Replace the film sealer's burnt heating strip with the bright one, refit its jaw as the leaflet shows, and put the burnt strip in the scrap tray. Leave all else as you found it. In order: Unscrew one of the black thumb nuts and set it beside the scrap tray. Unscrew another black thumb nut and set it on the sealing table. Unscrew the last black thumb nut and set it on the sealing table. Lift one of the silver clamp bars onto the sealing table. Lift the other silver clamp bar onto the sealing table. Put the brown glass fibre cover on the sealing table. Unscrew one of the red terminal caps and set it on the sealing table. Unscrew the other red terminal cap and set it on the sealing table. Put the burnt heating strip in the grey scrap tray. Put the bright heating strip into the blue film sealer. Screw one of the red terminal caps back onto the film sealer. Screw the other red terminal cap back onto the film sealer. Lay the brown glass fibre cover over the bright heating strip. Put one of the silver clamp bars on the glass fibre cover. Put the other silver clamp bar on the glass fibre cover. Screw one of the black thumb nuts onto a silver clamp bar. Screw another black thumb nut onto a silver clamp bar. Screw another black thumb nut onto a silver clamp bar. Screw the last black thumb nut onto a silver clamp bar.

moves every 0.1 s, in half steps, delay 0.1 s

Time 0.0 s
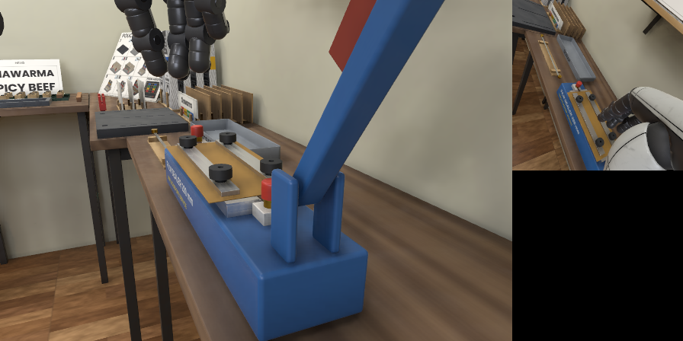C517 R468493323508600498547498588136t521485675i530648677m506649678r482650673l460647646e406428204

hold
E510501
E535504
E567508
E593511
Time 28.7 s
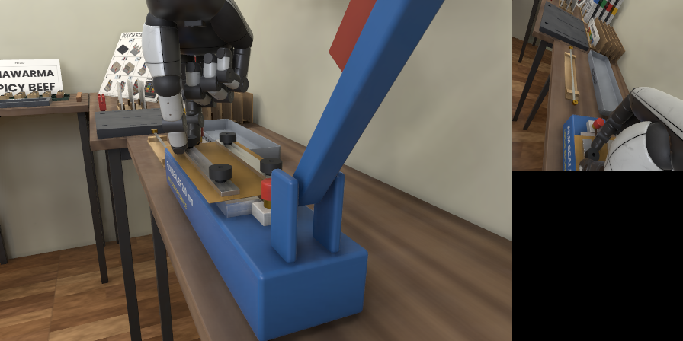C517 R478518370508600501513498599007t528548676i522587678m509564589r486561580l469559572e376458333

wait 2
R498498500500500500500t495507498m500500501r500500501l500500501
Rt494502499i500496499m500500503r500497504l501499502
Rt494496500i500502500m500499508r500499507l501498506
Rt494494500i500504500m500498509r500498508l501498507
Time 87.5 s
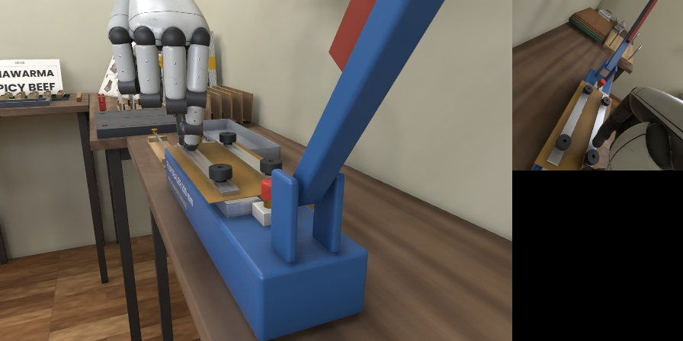C517 R480517373494600497528498404017t522539676i522594678m509562605r486557594l470555585e381459340

hold
hold
hold
hold
Rt500504500i500495500
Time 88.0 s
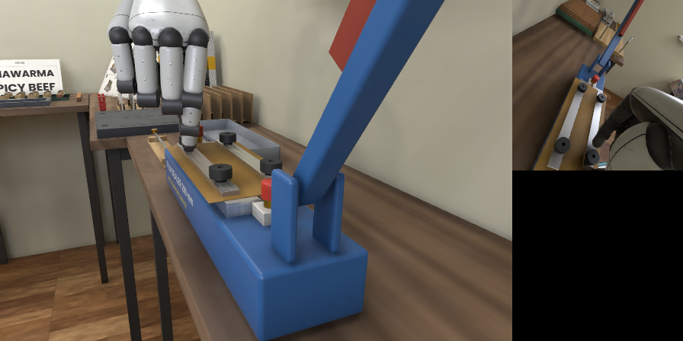C517 R481517373493600497523499403017t522539676i522594678m509562605r486557594l470555585e384459342

hold
Rt500504500i500494500
Rt499504500i500494500
Ri500494500
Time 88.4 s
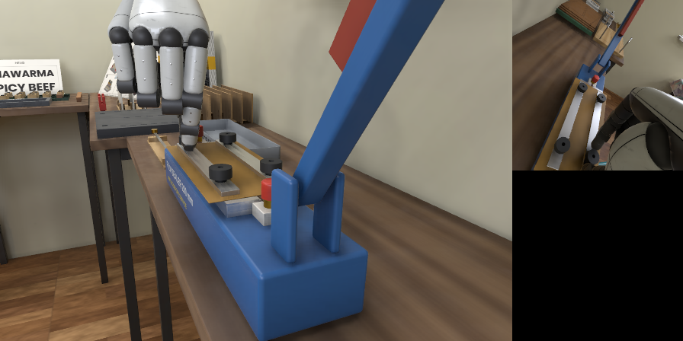C517 R481517373493600497523499403010t522544676i522588678m509562605r486557594l470555585e384459342

Rt500504500i501494500
Rt500504500i500499499
Rt500501500i500495499
Rt501505498i501492497m500500498r500500498l501501498
Rt501508497i502488496m500499495r500500496l501501496
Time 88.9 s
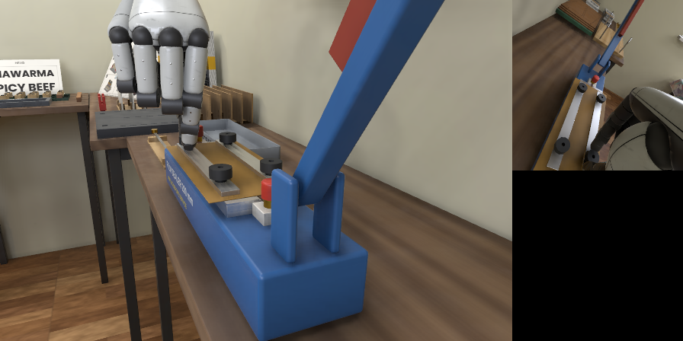C517 R481517373493600497523498403006t521546677i522586679m509562605r486557594l470555585e384459342

R498500500500492500500t501509497i502488496r500500496
R498498500500474500500m500500495r500500496l501501496
R498498500500452500500m500500495r500500496l501501497
R500498498500428500500r500501496l500501497
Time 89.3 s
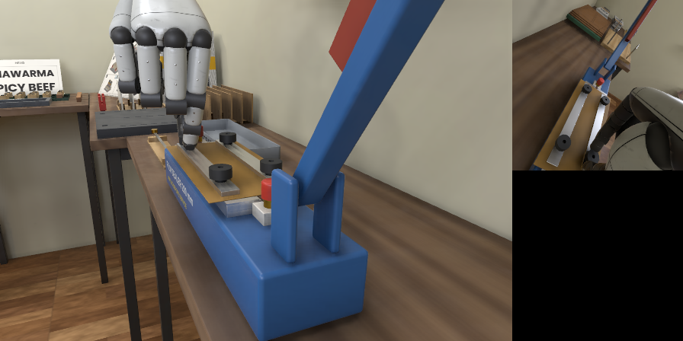C517 R480517373493600495535498406005t522547676i522584678m509562599r486557588l471557579e382459340

R498498498500412498500m500500496r500501496l500500497
R498498500502408498500m500500496r500501496l500501497
R498498500503408496500
R496498499503416496500m500500496r499501497l500501497
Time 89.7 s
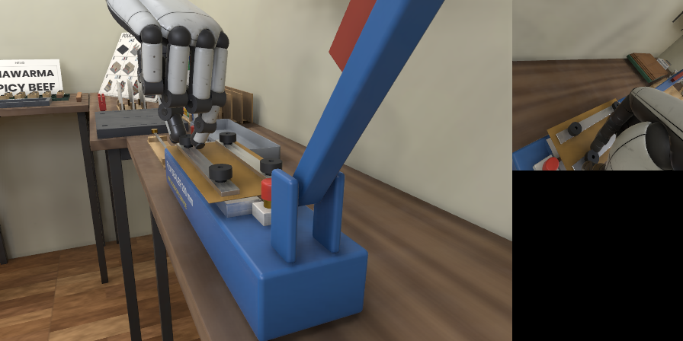C517 R479517373495600491584499446005t522546676i522584678m509562594r486558583l470558575e367458329

R496498499503420496500
R496498499502432498500m500501497r499502498l500501498
R496498499504438499500
R496498497505444497500m500502499r500502498
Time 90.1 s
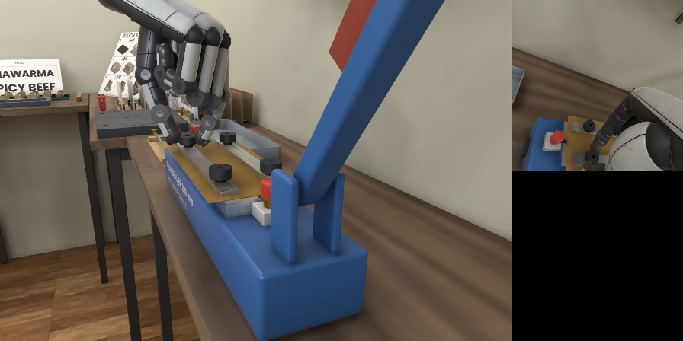C517 R478517373500600490600500499005t522547676i522585678m509563590r486560580l469559573e354460324

R496498497503446496500
R498498498502446498500
R498500498502446500500
R498500498502448500500
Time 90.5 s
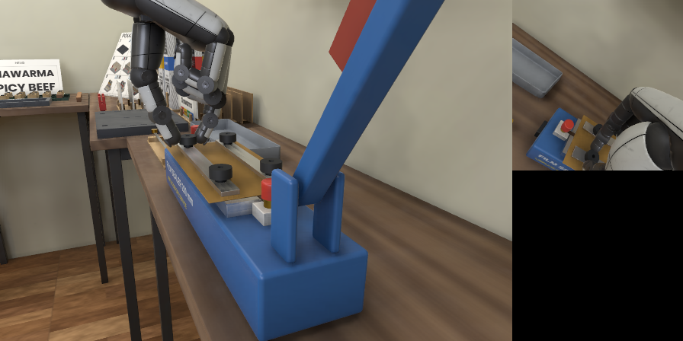C517 R477517372504600492592499540006t522547676i522585678m509564589r486561579l469559572e351460326

R498500498502446500500
R499500496502444500500
R499500496504444501500
R498500498502438500500
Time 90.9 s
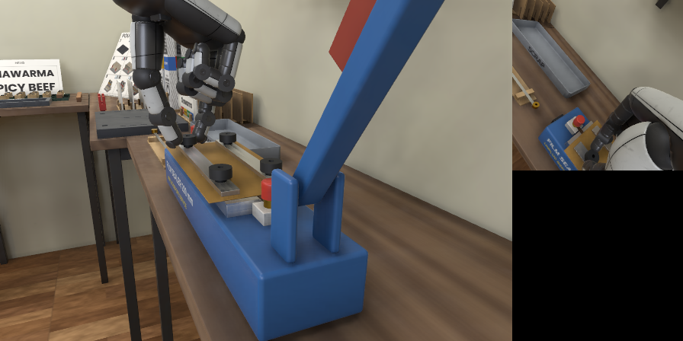C517 R477517371508600495569499573006t522548676i522585678m509564589r486561579l469559572e356459330

R500500498502434502500
R500500498502428502500t499507498
R500500498502422502500
R498500498499420504500
